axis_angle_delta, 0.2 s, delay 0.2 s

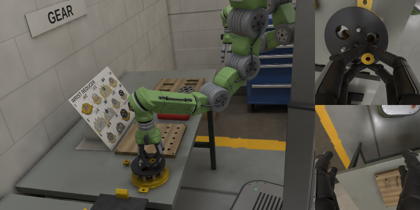R 376 -371 144, 0 0 -100, 0 100 0, 126, tips 18 -74 147, 18 74 147, -18 74 147, -18 -74 147. L 312 608 70, 0 0 -100, -89 -45 0, 0, tips 19 6 145, 18 -6 146, -18 -6 146, -18 6 145. Base. Camera -291 1336 761, 53 -72 -44, -83 -54 -14

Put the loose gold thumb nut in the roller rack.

right position: 0.0 0.0 0.0; rotation: 0.74 -0.66 0.12 0.1
left position: -0.1 -0.1 0.4; rotation: 0.00 0.00 1.00 53.5; thumb: -0.1 -1.0 -0.5; index: 0.0 1.5 -0.8; middle: 0.0 1.4 -0.8; ring: 0.0 -1.4 -0.7
base: 0.0 0.0 0.0
